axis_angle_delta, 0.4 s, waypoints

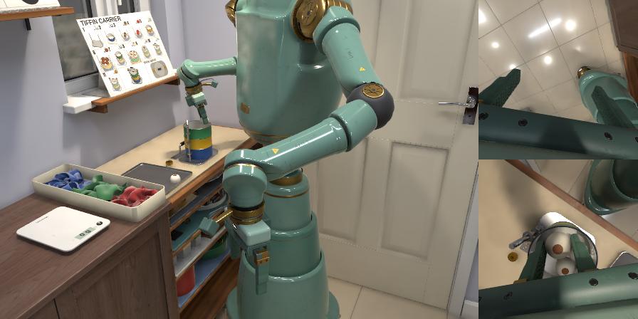R 131 -438 955, -24 2 -97, 10 100 0, 38. L 383 524 959, 0 0 -100, 0 -100 0, 110. Base. Camera 660 1142 1489, -36 -84 -40, -91 41 -3

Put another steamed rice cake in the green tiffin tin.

right position: 0.1 -0.2 -3.7; rotation: 0.37 0.44 -0.82 0.1; gripper: 3.5
left position: 0.0 0.0 0.0
base: 0.0 0.0 0.0
